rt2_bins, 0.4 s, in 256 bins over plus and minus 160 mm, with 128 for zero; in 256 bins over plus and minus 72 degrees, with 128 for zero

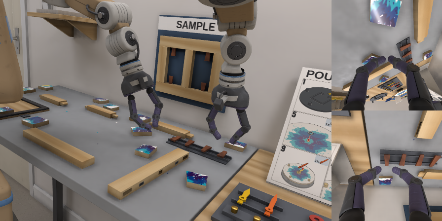R 558 -244 886, 20 4 -98, -19 98 0, 24, tips 0 -21 146, 0 20 146. L 450 -67 884, 22 -37 -90, 94 -18 30, 4, tips 0 11 146, 0 -10 147. Base. Camera -17 -564 1125, 70 66 -28, 71 -70 10

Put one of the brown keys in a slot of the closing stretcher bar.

0 128 128 119 128 128 128 205 128 128 128 128 128 128 128 128 128 128 128 128 246 128 128 128 128 128 128 128 128 128
